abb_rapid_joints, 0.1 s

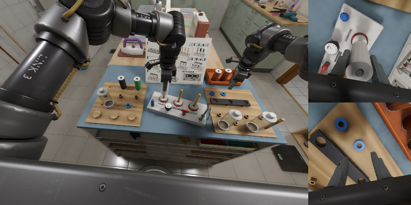R joints 101 28 -126 49 -72 27 -133, 655 -422 981, 0 0 -100, 91 -42 0, 46. L joints 111 -8 -117 74 -66 28 -98, 557 -15 1037, 0 0 -100, 100 0 0, 42. Torso joints 776. Camera 124 6 1463, 59 5 -80, 9 -100 0
T_ROB_R: MoveAbsJ [100.8,28.2,-126.2,49.1,-71.7,27.1,-132.7], vmax, fine, tool0;
T_ROB_R: g_MoveTo 46.4;
T_ROB_L: MoveAbsJ [111.0,-7.9,-117.4,73.5,-66.5,28.4,-97.5], vmax, fine, tool0;
T_ROB_L: g_MoveTo 41.5;
Set_torso [776.5];

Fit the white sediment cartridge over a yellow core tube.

T_ROB_L: MoveAbsJ [109.3,-8.0,-118.0,73.5,-65.5,26.9,-97.2], vmax, fine, tool0;
T_ROB_L: g_MoveTo 31.7;
